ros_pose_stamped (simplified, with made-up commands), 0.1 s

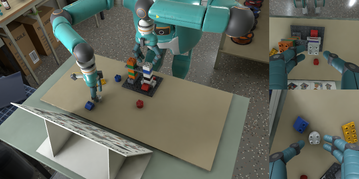R 558 -148 53, 0 0 -100, -90 -44 0, 43, tips 0 -31 145, 12 30 146, -12 29 146. L 396 35 167, -2 0 -100, 10 100 -1, 42, tips 0 30 145, 12 -29 146, -12 -29 147. Base. Camera 1056 305 784, -59 -31 -75, -38 92 -8
right_pose: {position: {x: 0.5583, y: -0.1482, z: 0.0533}, orientation: {x: 0.849, y: -0.529, z: -0.001, w: 0.001}}
right_gripper: {position: 0.0430}
right_thumb: {thumb_x: 0.0000, thumb_y: -0.0308, thumb_z: 0.1451}
right_index: {index_x: 0.0115, index_y: 0.0297, index_z: 0.1461}
right_middle: {middle_x: -0.0115, middle_y: 0.0290, middle_z: 0.1460}
left_pose: {position: {x: 0.3962, y: 0.0346, z: 0.1668}, orientation: {x: -0.048, y: -0.999, z: 0.003, w: 0.009}}
left_gripper: {position: 0.0418}
left_thumb: {thumb_x: 0.0000, thumb_y: 0.0300, thumb_z: 0.1453}
left_index: {index_x: 0.0115, index_y: -0.0287, index_z: 0.1465}
left_middle: {middle_x: -0.0115, middle_y: -0.0292, middle_z: 0.1468}
base: {forward: 0.0000, left: 0.0000, turn_left: 0.000}

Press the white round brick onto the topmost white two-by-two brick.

right_pose: {position: {x: 0.5581, y: -0.1480, z: 0.0536}, orientation: {x: 0.849, y: -0.529, z: 0.000, w: 0.001}}
right_gripper: {position: 0.0432}
right_thumb: {thumb_x: 0.0000, thumb_y: -0.0309, thumb_z: 0.1451}
right_index: {index_x: 0.0115, index_y: 0.0299, index_z: 0.1461}
right_middle: {middle_x: -0.0115, middle_y: 0.0284, middle_z: 0.1460}
left_pose: {position: {x: 0.3998, y: 0.0550, z: 0.1770}, orientation: {x: -0.039, y: -0.999, z: 0.003, w: 0.009}}
left_gripper: {position: 0.0415}
left_thumb: {thumb_x: 0.0000, thumb_y: 0.0301, thumb_z: 0.1453}
left_index: {index_x: 0.0115, index_y: -0.0291, index_z: 0.1464}
left_middle: {middle_x: -0.0115, middle_y: -0.0293, middle_z: 0.1467}
base: {forward: 0.0002, left: 0.0000, turn_left: 0.000}
